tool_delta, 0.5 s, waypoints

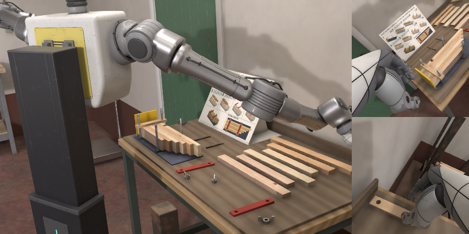R 607 640 1266, 22 97 12, 47 0 -89, 18, tips 15 26 134, 16 75 136, 6 47 80, -11 43 71. L -343 403 1924, 1 99 -10, -99 0 -13, 39, tips 14 -23 134, 24 -78 136, 7 -79 136, -11 -79 131. Base. Camera 716, -2 31 95, 100 8 0

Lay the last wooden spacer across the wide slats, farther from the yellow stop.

R495499522500501500499t500500500i501500500m500500500r500500500 L500500500500500500501t500500500r500500500 B500500500
